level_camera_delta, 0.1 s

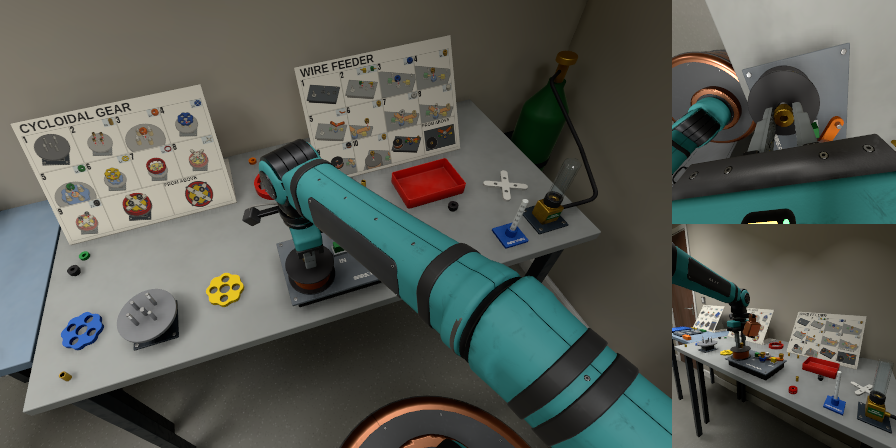R -92 624 445, 0 100 0, -30 0 95, 24. Camera 734, -5 76 64, 100 6 0

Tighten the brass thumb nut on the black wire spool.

R500500501500568500476
